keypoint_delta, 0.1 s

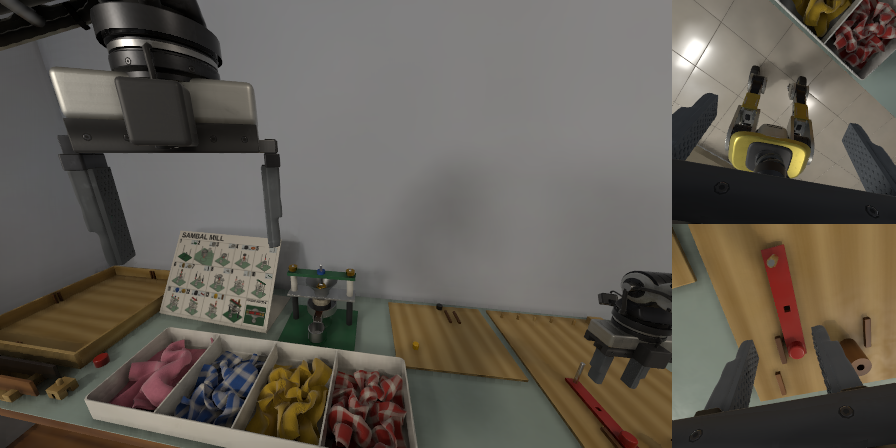R 567 438 343, 0 100 0, 99 0 -16, 48. L -118 73 186, 0 100 0, 96 0 29, 110. Base. Camera 1387, 0 30 95, 100 0 0

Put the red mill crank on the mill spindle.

R501505500 L500500500 B500500500
